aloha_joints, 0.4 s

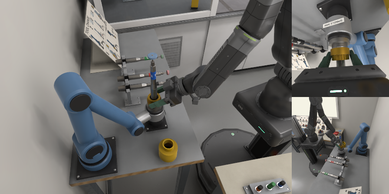R joints 9 39 112 33 -30 -19, 545 -189 160, 73 -38 -57, 46 89 0, 59. Torso joints 500. Camera 728 299 758, -20 -64 -75, -93 36 -6
[0.149, 0.689, 1.953, 0.579, -0.516, -0.328, 0.53, 0.500]

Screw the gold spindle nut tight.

[0.091, 0.701, 1.768, 1.428, -0.653, -0.839, 0.44, 0.500]
